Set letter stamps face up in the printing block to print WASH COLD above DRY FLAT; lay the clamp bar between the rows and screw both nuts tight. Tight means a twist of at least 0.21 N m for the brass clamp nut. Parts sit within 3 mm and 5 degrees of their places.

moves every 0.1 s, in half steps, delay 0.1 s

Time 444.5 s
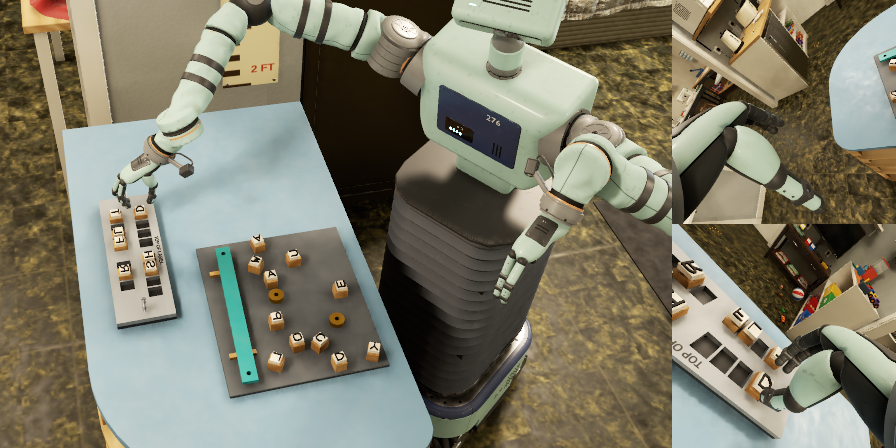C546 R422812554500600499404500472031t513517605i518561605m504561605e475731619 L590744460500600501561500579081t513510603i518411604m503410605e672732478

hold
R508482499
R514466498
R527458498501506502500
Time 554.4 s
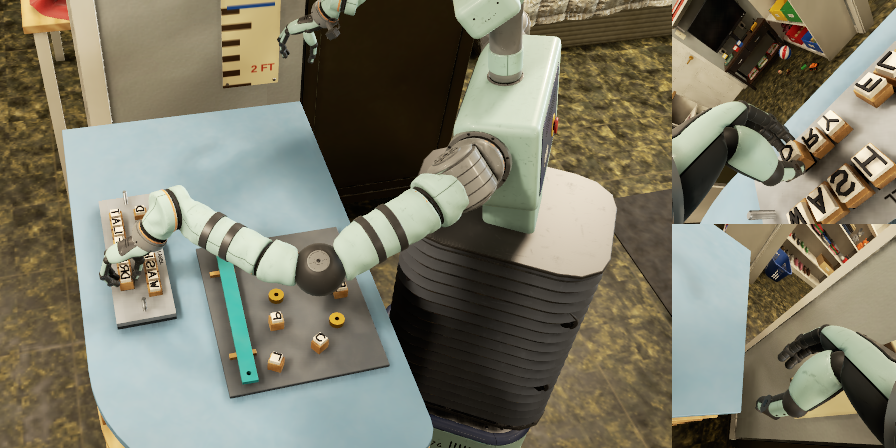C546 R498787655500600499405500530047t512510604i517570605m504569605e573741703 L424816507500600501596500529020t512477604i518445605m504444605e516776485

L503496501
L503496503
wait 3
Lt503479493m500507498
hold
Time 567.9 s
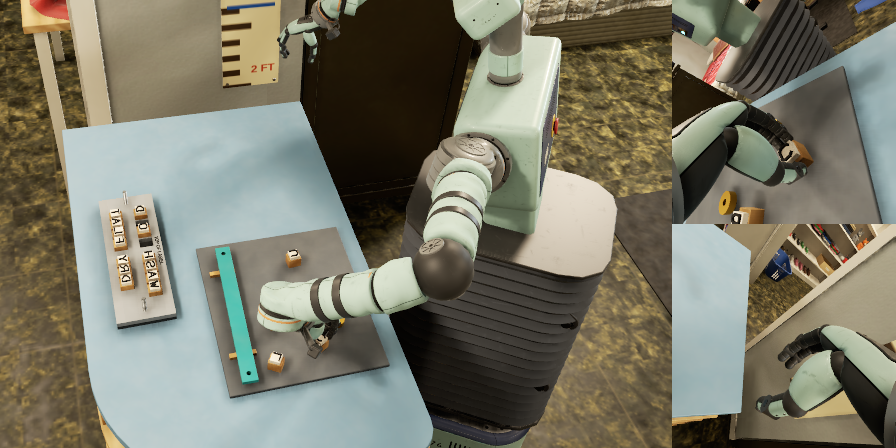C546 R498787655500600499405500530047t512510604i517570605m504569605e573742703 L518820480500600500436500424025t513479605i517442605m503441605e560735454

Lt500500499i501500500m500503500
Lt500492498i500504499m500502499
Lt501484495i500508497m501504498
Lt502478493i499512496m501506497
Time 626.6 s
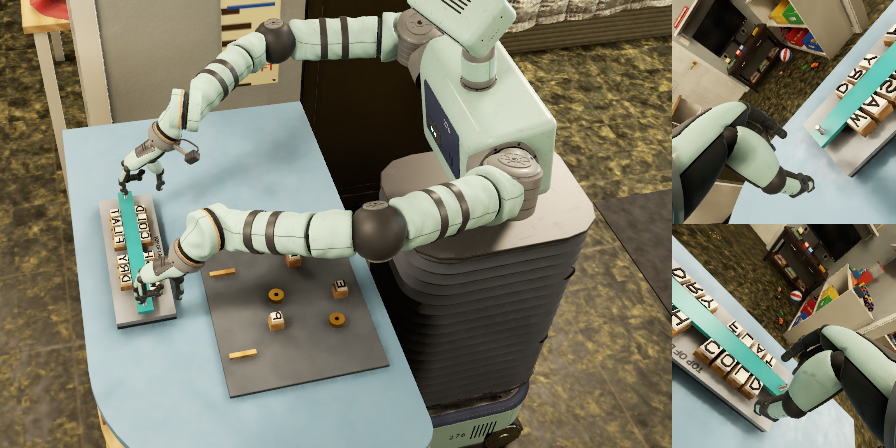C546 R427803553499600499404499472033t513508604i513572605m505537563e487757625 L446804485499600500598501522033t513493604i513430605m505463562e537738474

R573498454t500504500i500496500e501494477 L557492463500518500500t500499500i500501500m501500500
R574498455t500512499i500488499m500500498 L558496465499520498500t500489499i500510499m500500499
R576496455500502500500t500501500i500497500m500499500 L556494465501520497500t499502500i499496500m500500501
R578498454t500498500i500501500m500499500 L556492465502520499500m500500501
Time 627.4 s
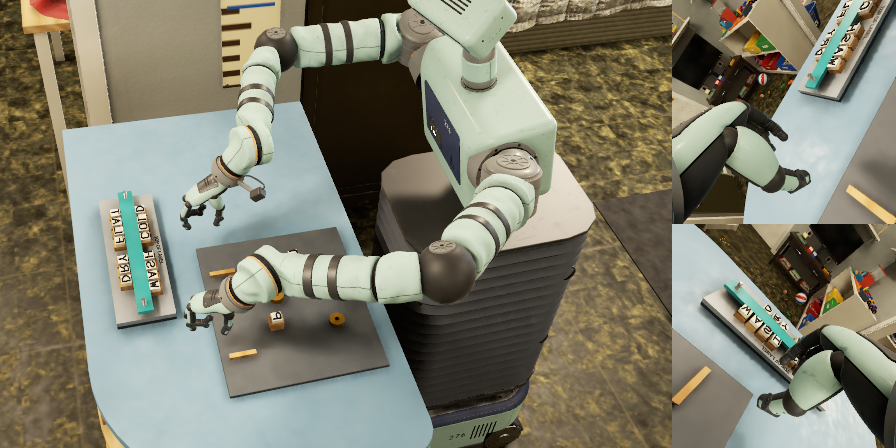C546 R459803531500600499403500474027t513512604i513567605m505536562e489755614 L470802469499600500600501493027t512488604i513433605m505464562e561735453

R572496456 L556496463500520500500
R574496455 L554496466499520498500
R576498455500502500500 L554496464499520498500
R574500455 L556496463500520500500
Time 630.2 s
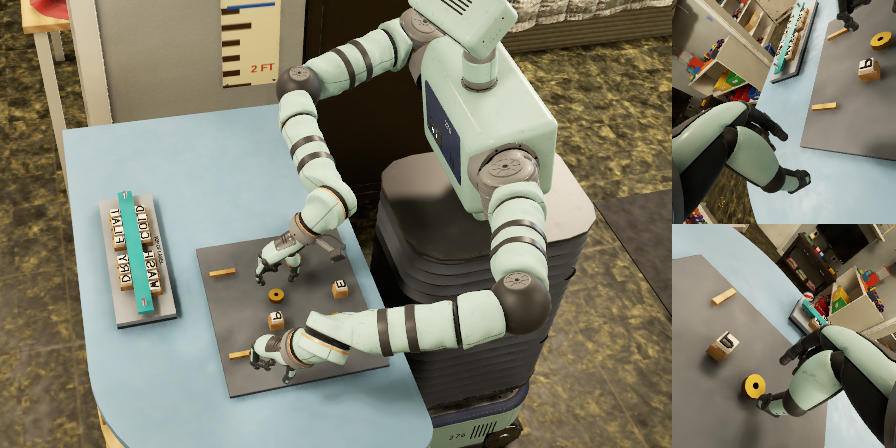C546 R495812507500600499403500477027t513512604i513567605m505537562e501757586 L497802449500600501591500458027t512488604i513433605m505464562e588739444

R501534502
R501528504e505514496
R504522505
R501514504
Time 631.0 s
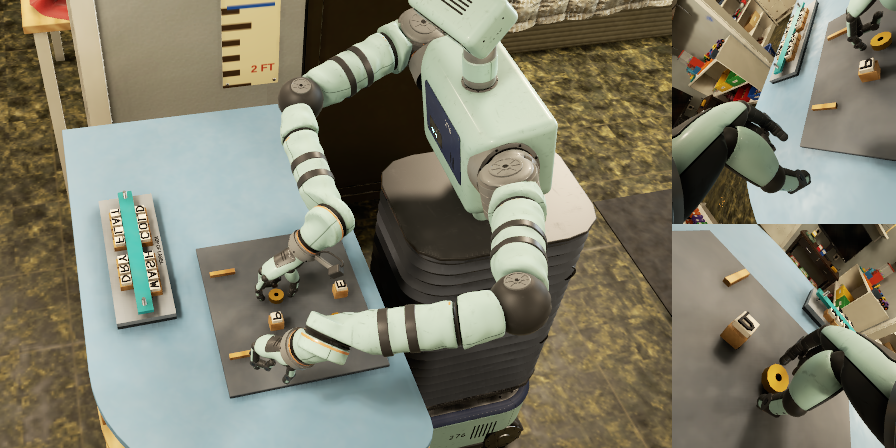C546 R495822507500600499403500477027t513512604i513567605m505537562e503763585 L497802449500600501591500458027t512488604i513433605m505464562e588739444

Rt500506500i499495500
R501496502
Ri500495500
Rt500504500i500495500
Rt500504500i500495500
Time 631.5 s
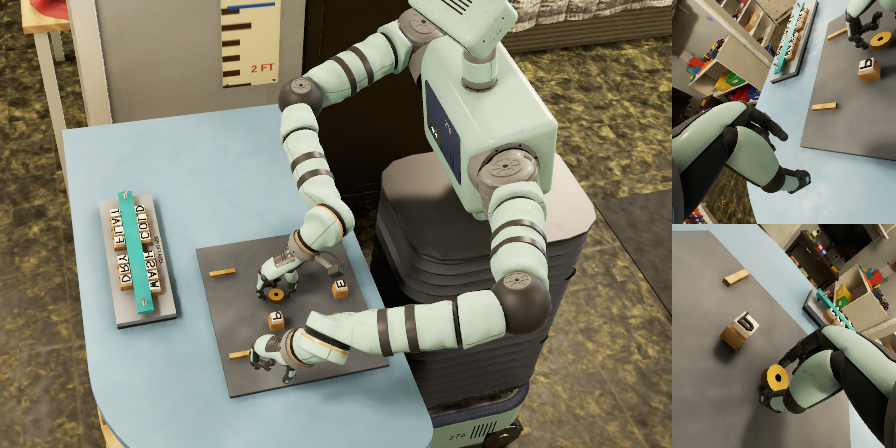C546 R495822507500600499403500477020t513517604i513562605m505537562e503763585 L497802449500600501591501458027t512488604i513433605m505464562e588739444

Ri500495500
Rt500504500i500495500
Rt500502499i500497499
Rt500509498i501491498m500500498
Rt501515496i502486496m500500497
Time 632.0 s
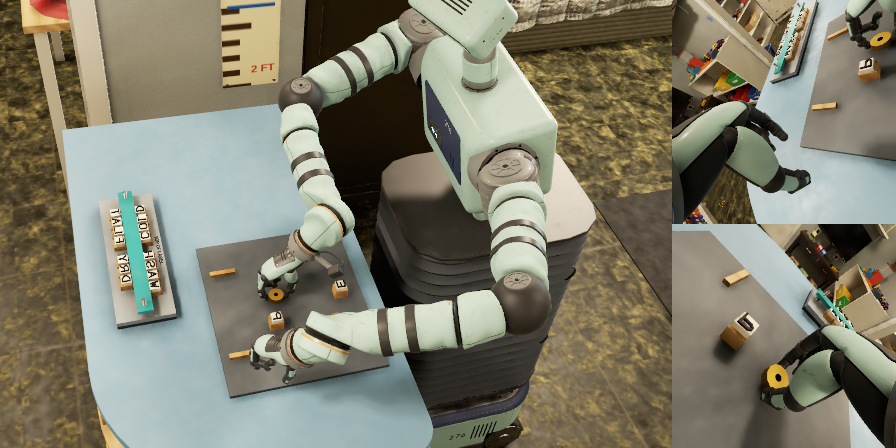C546 R495822507500600499403500477016t513519604i513559605m505537562e503763585 L497802449500600501591501458027t512488604i513433605m505464562e588739444

Rt501516496i502485496
Rt501516496i502484496m500500497
Rm500500497
hold
Rt502516496m500500497
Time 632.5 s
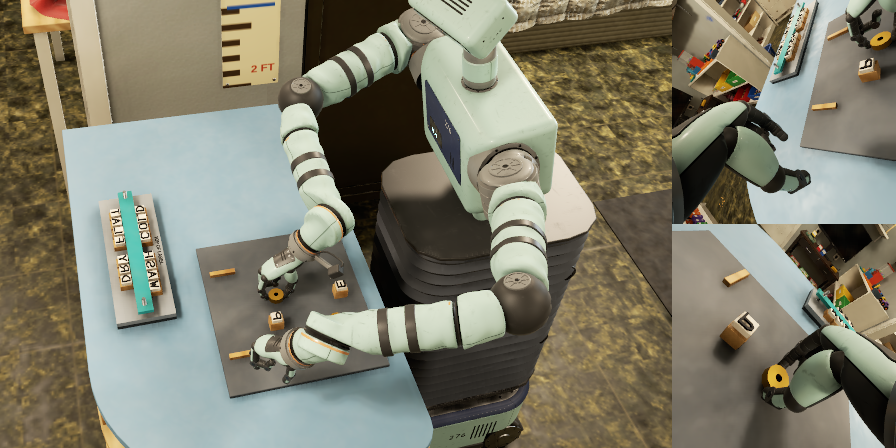C546 R495822507500600499403500477014t512520604i513557605m505537558e503763585 L497802449500600501591501458027t512488604i513433605m505464562e588739444

R503488503
R503474503
R501456502m500500498
R499440503
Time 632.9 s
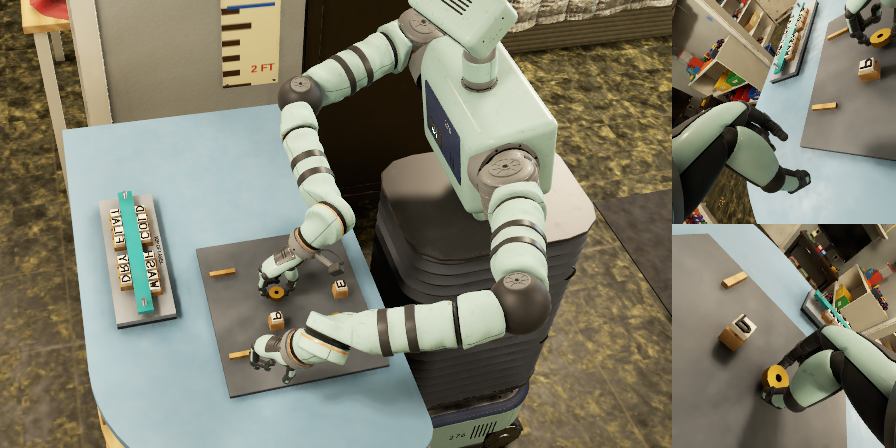C546 R495820507500600499403500477014t513520604i513557605m505537556e502762585 L497802449500600501591500458027t512488604i513433605m505464562e588739444

R485438513
R463446529501498502500m500501498
R446458540
R437468545500498500500
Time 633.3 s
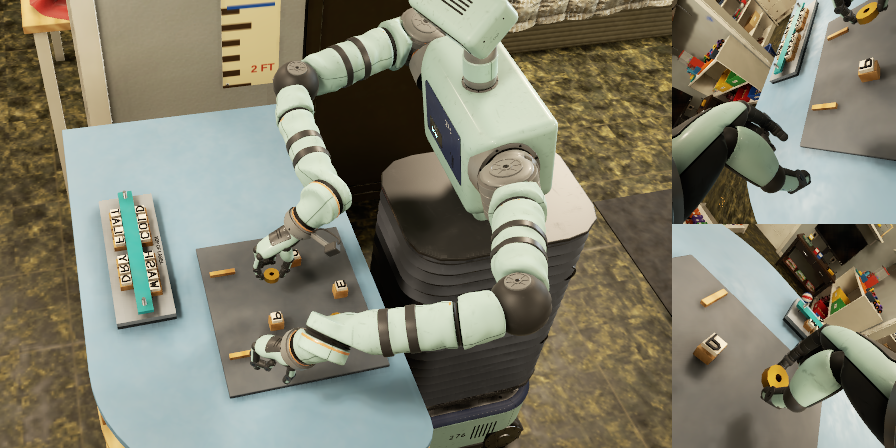C546 R491808510499600499403499476014t513520604i512557605m505537554e499755589 L497802449500600501591501458027t512488604i513433605m505464562e588739444

R435480546
R437490545500498500500
R437496547500496500500
R435496548
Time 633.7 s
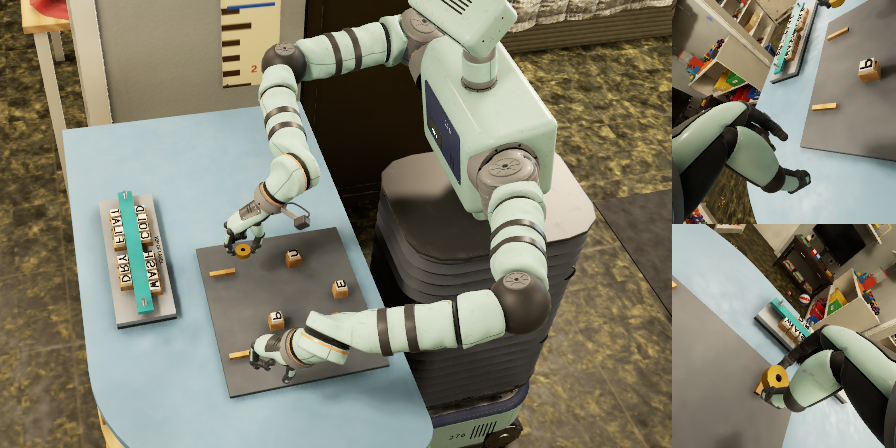C546 R477804519500600499403500475015t513520604i512557605m505538553e493754601 L497802449500600501591500458027t512488604i513433605m505464562e588739444

R434496548500498500500
R434498550
R434500550499498503500
R434498548499496503500
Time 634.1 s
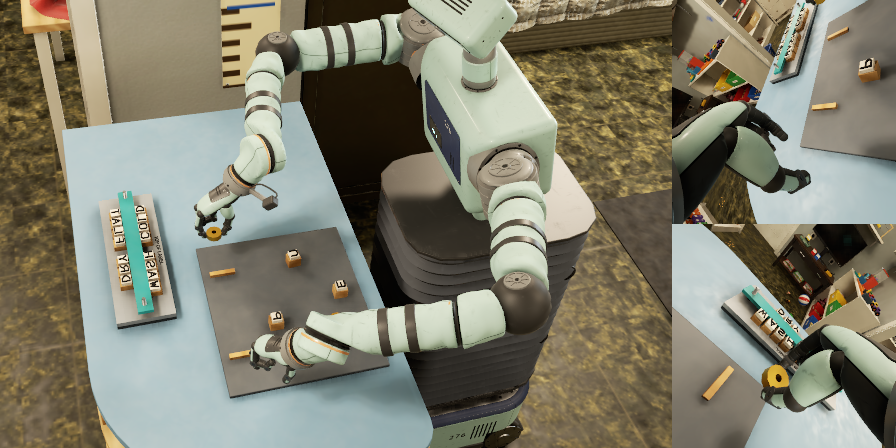C546 R462804530500600499404500473015t513520604i512557605m505538553e489755612 L497802449500600501591501458027t512488604i513433605m505464562e588739444

R434498548
R432496549500498500500
R432494549500498500500
R434494548500498500500
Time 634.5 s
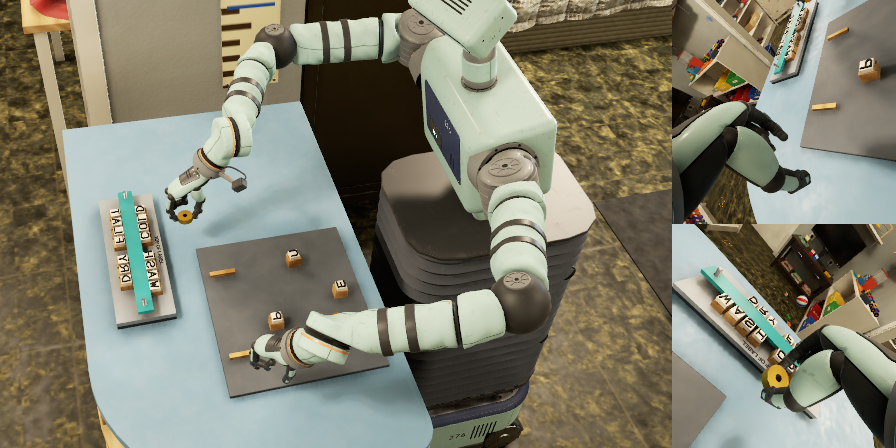C546 R446804540500600499405499470014t513520604i512557605m505538553e488757621 L497802449500600501591501458027t512488604i513433605m505464562e588739444

R434496548500498500500e498500520
R436496550499496503500 Le490494503
R436496550
R435494548500498500500
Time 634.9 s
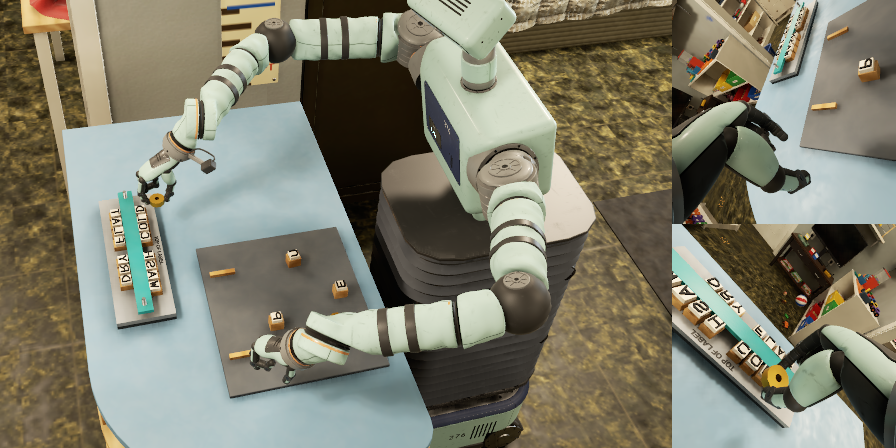C546 R431804550500600499405499468014t513520604i512557605m505538553e487757626 L497802449500600501591501458027t512488604i513433605m505464562e588738444

R439498545500498500500
R444500541
R460506532499498503500
R480516517
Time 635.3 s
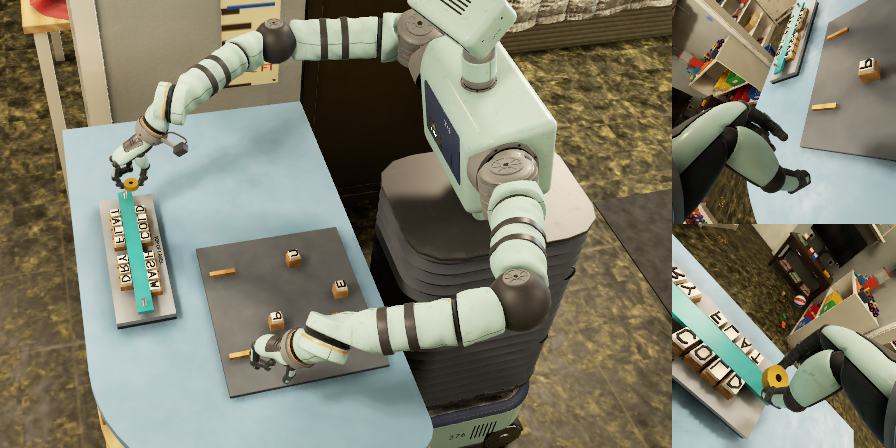C546 R416804560500600499406500467014t513520604i512557605m505538553e487758626 L497802449500600501591501458027t512488604i513433605m505464562e588738444

R494518508
R499516504
R501510502
hold
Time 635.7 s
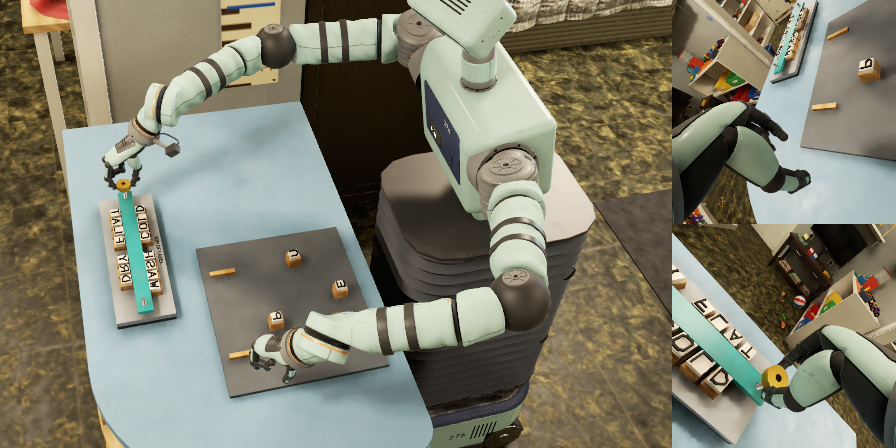C546 R413809562499600499406499466014t513520604i512557605m505538553e487761625 L497802449500600501591501458027t512488604i513433605m505464562e588738444

hold
R505496503500500500500
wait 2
R503498503
R503502503
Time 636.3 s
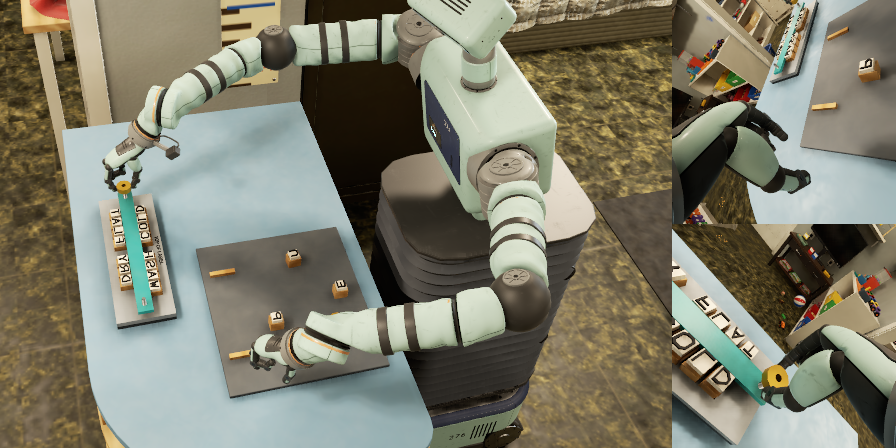C546 R413810562499600499406499466014t513520604i512557605m505538553e487761625 L497802449500600501591500458027t512488604i513433605m505464562e588738444

R501502504
R501500504
R503498503t500516496
hold
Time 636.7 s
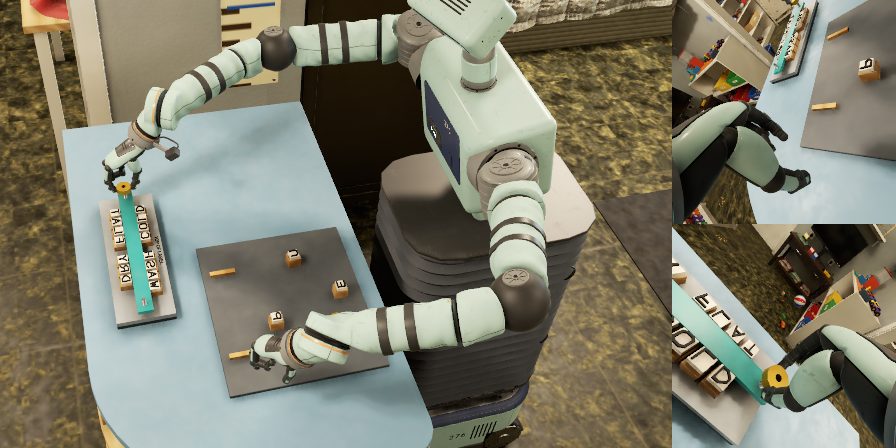C546 R413811562499600499406499466014t513520604i512557605m505538553e488761625 L497802449500600501591500458027t512488604i513433605m505464562e588738444

hold
hold
hold
R505496503
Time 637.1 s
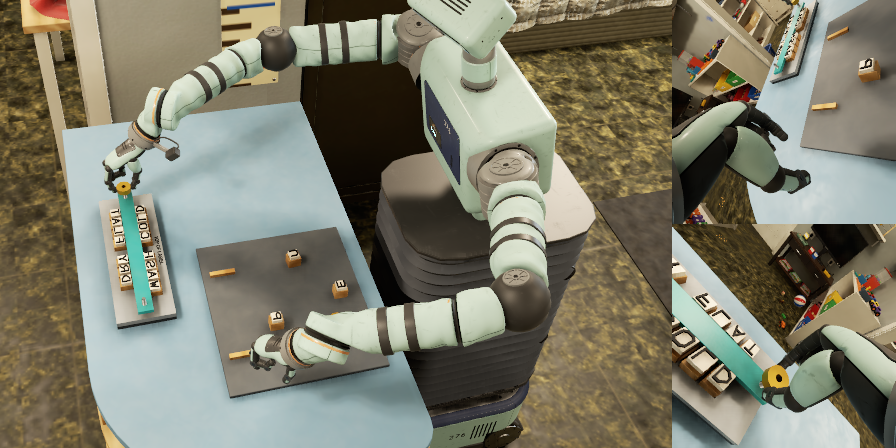C546 R413811562499600499406499466014t512520604i512557605m505538553e488761625 L497802449500600501591500458027t512488604i513433605m505464562e588738444

hold
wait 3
R503498503
hold
R503498503
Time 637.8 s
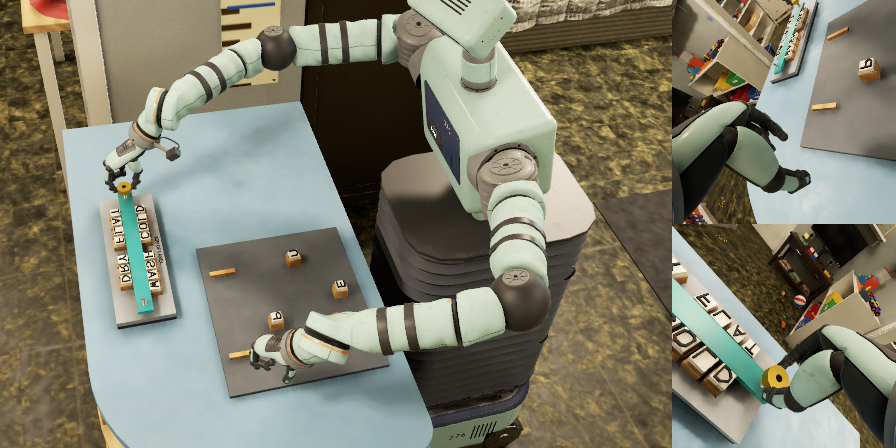C546 R413811562499600499406499466014t512520604i512557605m505538553e488762625 L497802449500600501591500458027t512488604i513433605m505464562e588738444

R503498503
R503500501
hold
R503498503
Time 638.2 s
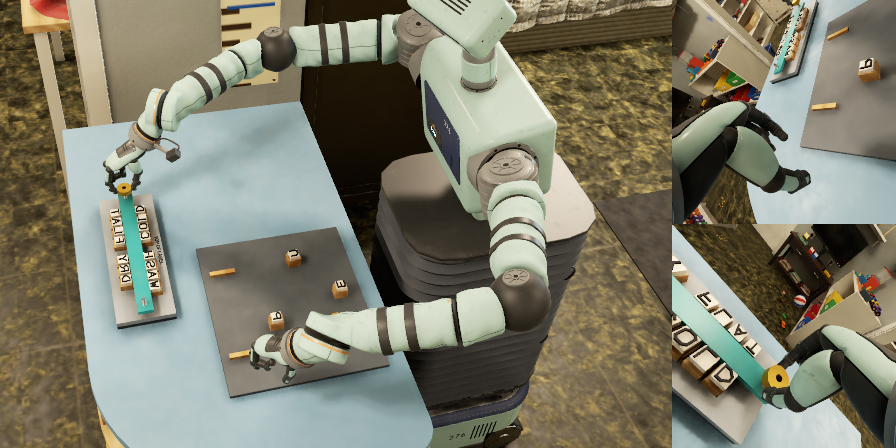C546 R413811562499600499406499466014t512521604i512557605m505538553e488762625 L497802449500600501591500458027t512488604i513433605m505464562e588738444

R503498503
R503498503
R503498503t503515496i503484495
R503498503
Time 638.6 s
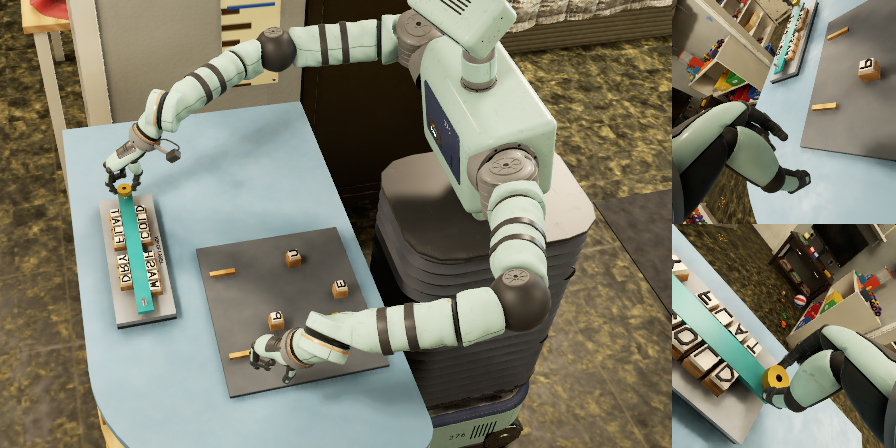C546 R413812562499600499406499466014t512521604i512557605m505538553e488762625 L497802449500600501591500458027t512488604i513433605m505464562e588738444

R503498503
R503498503
R503498501
hold
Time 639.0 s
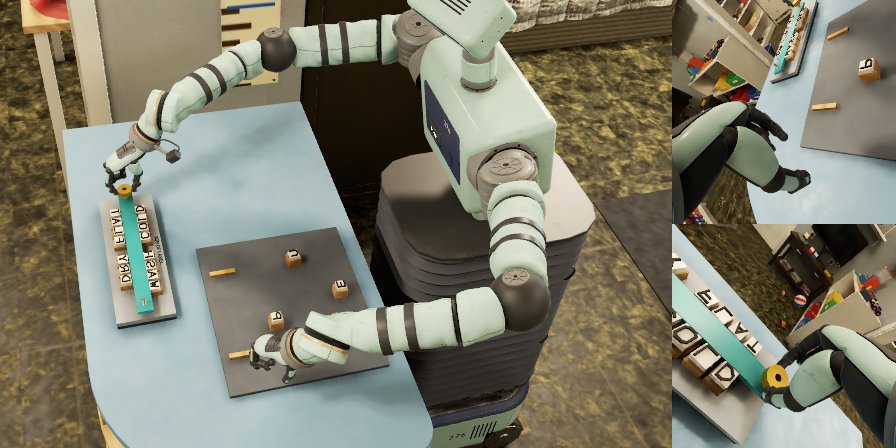C546 R413812562499600499406499466014t513520604i514557605m505538553e488762625 L497802449500600501591500458027t512488604i513433605m505464562e588738444

hold
hold
R505498503
hold
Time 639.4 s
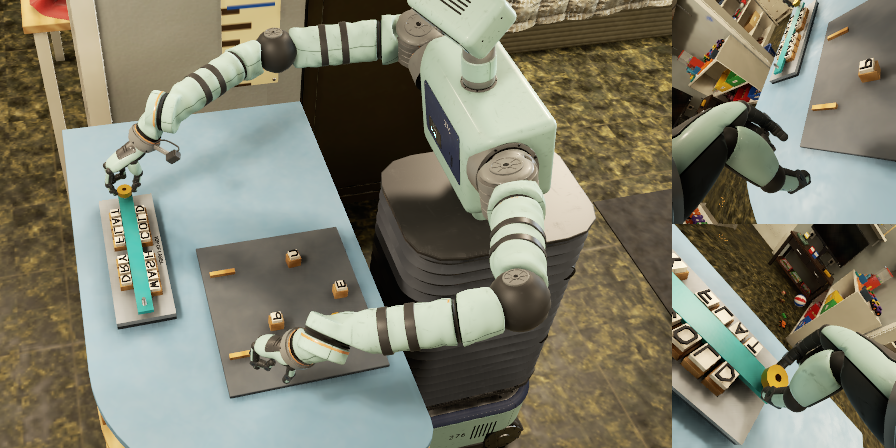C546 R413812562499600499406499466014t513520604i514557605m505538553e488762625 L497802449500600501591500458027t512488604i513433605m505464562e588738444

R503498503
R503498503
hold
R504498501
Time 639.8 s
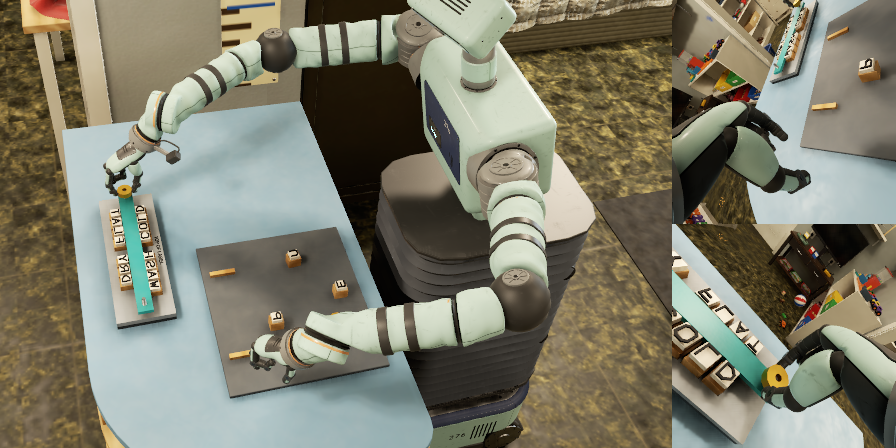C546 R413813562499600499406499466014t513520604i514557605m505538553e488763625 L497802449500600501591500458027t512488604i513433605m505464562e588738444

hold
R503498503
R505498503
hold
R503498501
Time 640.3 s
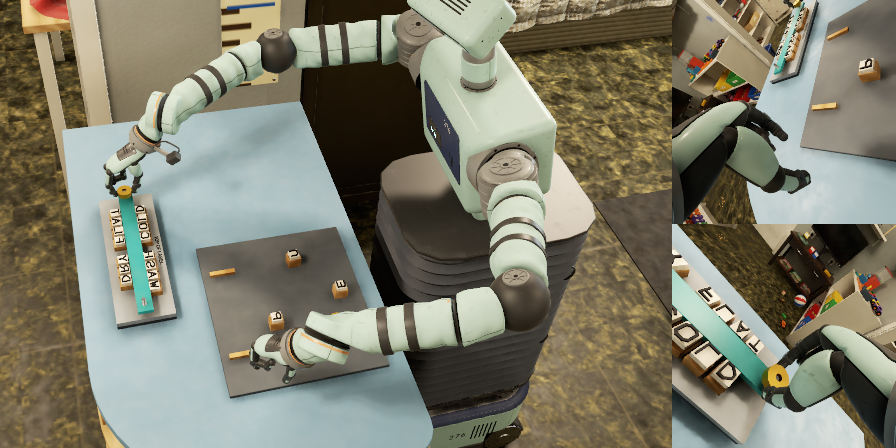C546 R413813562499600499406499466014t513521604i514558605m505538553e488763625 L497802449500600501591500458027t512488604i513433605m505464562e588738444

hold
hold
L501496502
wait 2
Rt500504499i500496499m500500501
Rt500496500i500504500m500500502
Rt499496500i502504500
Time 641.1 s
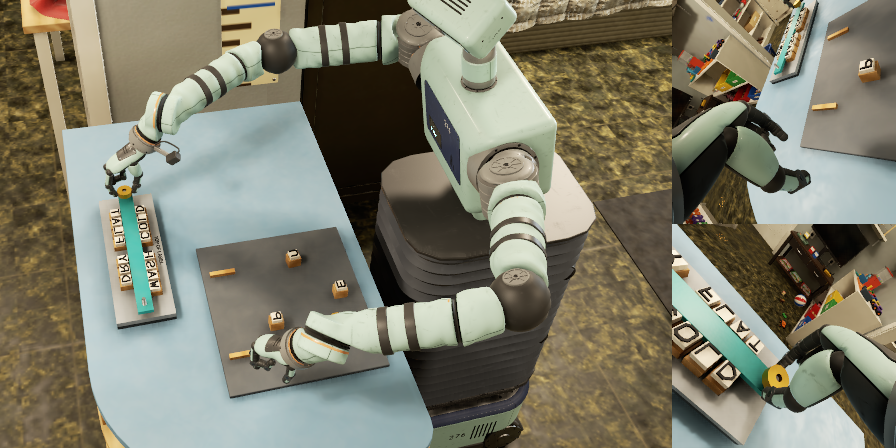C546 R413813562499600499406499466015t512520604i513558605m505538553e488763625 L497802449500600501591500458027t512488604i513433605m505464562e588738444

Rt494497500i507502500m500500502
R503498503t488502500i511498500m500500502
Rt485505500i513495500
Rt490507500i510493500m500500502
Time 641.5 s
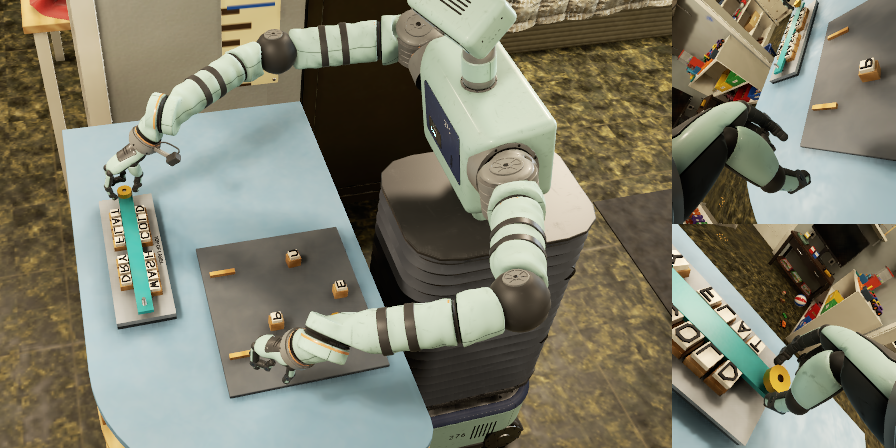C546 R413814562499600499406499466018t505518604i522560605m505538555e488763625 L497802449500600501591500458027t512488604i513433605m505464562e588738444

Rt497509500i503492499
Rt505511500i497490499
Rt508511499i494489498
Rt509507500i495493499m500500501
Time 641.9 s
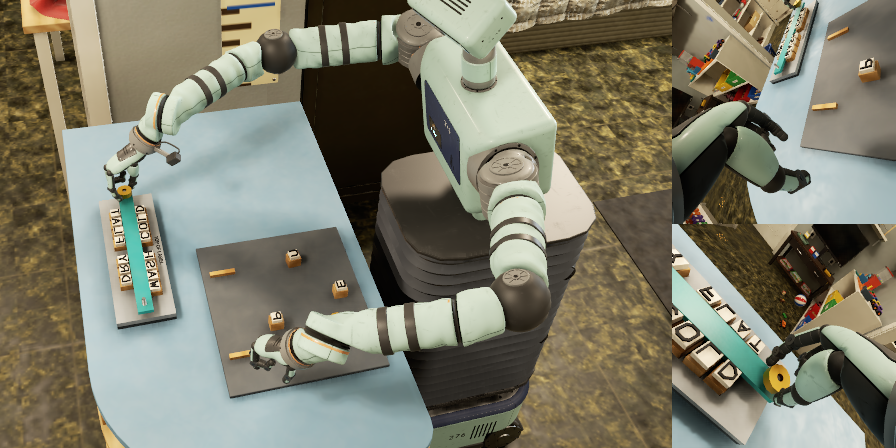C546 R413814562499600499406499466007t499525605i527551605m505538557e488763625 L497802449500600501591501458027t512488604i513433605m505464562e588738444

Ri495494498
Rt509506499i494495497
Rt510506498i494495497
Rt511507498i493495497
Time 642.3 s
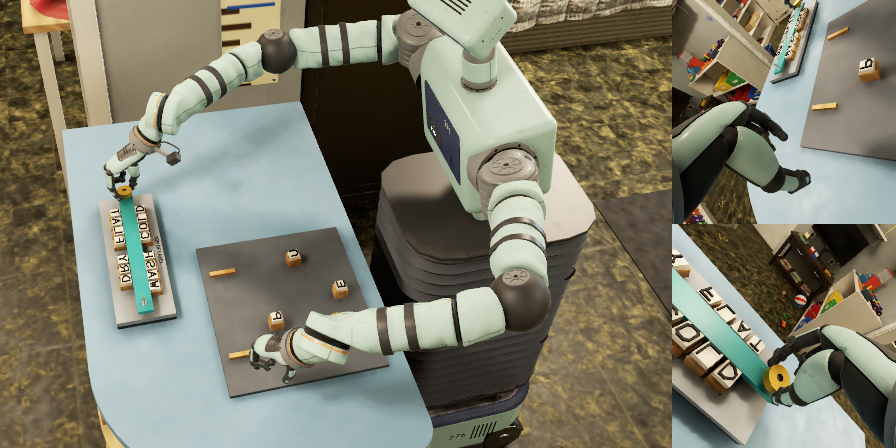C546 R413814562499600499406499466009t501524605i524552605m505538558e488763625 L497802449500600501591501458027t512488604i513433605m505464562e588738444

Rt511508498i493494498
Rt511509498i493493498
Rt510509498i494492498
Rt509510497
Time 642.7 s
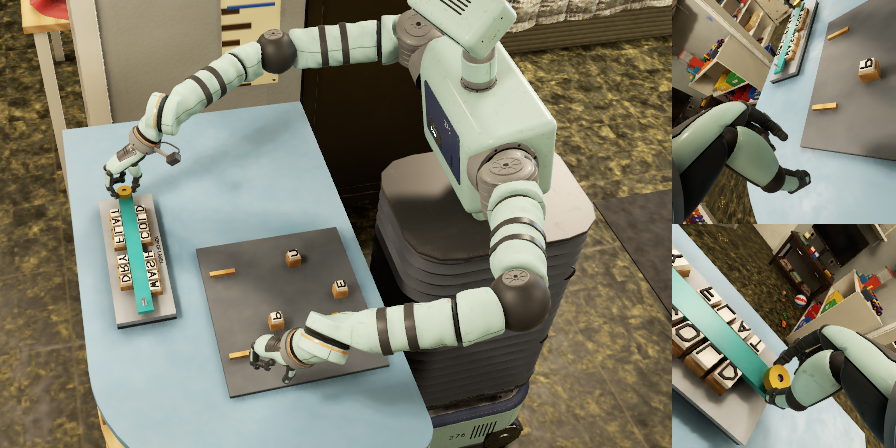C546 R413814562499600499406499466014t509521605i516557606m505538558e488763625 L497802449500600501591500458027t512488604i513433605m505464562e588738444

Rt504499500i497501500
Rt502496500i498504500
Ri499504500
Rt496497499i504503499
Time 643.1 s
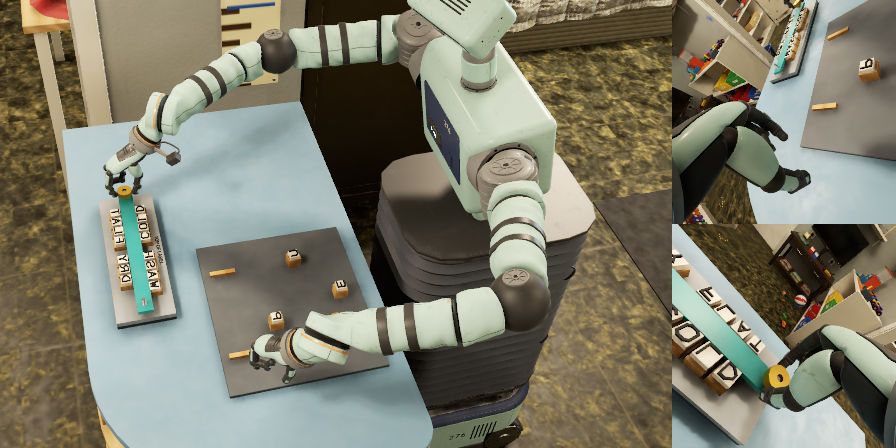C546 R413814562499600499406499466018t514518605i512560606m505538558e488763625 L497802449500600501591501458027t512488604i513433605m505464562e588738444

Rt489500500i510500500
Rt484504500i515496500
Rt486507500i514493500
Rt493509499i507492499
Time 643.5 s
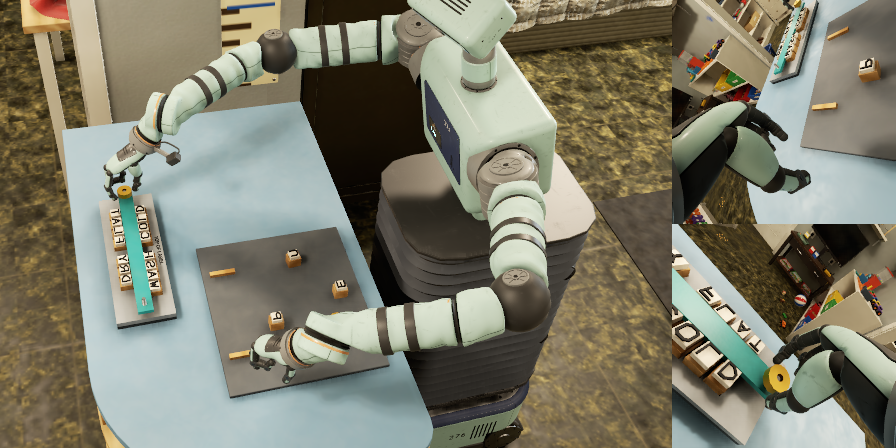C546 R413814562499600499406499466020t505517605i521561606m505538558e488763625 L497802449500600501591500458027t512488604i513433605m505464562e588738444

Rt502510499i499490498
Rt507511499i494489498
Rt509508500
Ri495494499
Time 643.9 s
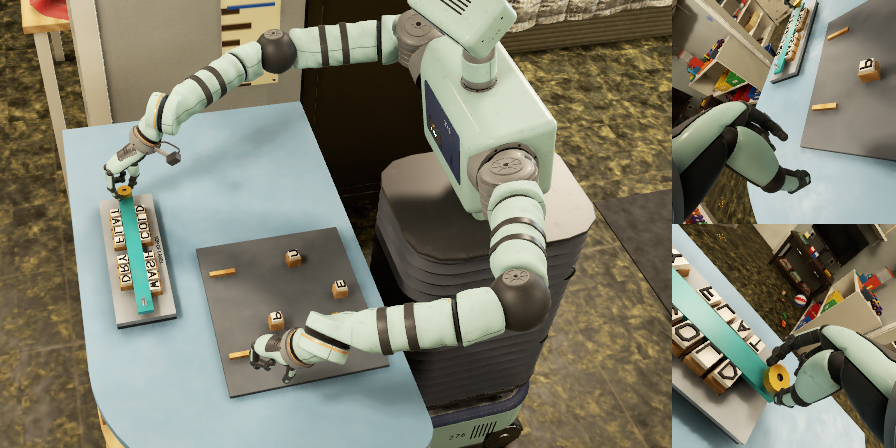C546 R413814562499600499406499466006t499526604i526551605m505538558e488763625 L497802449500600501591501458027t512488604i513433605m505464562e588738444

Rt509506499i495494498
Rt510506499i494495498
Rt511506498i494495497
Rt511507498i493495497
